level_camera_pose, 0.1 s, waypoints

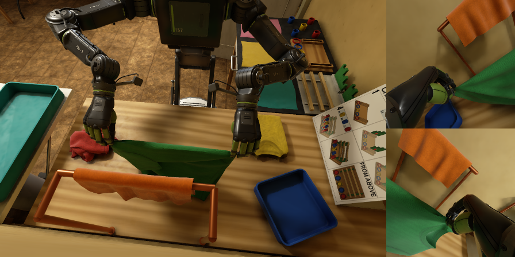R -264 552 292, -3 94 -34, -9 -35 -93, 0, tips 16 43 122, 20 58 126, 5 57 125, -12 51 122, -28 53 109. L 133 553 251, -3 94 -34, 10 34 94, 0, tips 18 -47 122, 23 -59 126, 4 -54 124, -12 -52 122, -28 -54 109. Base. Camera 812, 0 86 52, 100 0 0
R434638323497594466491465407000t500500500i500500500m500500500r500500500l500500500 L533638313497594466510534594000t500500500i500500500m500500500r500500500l500500500 B500500500

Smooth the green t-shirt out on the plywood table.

R434648333497594466491466406000t503524488i499482493m500493497r500501500 L533648323497594466509534594000t501479489i497518493m501504498 B500501500
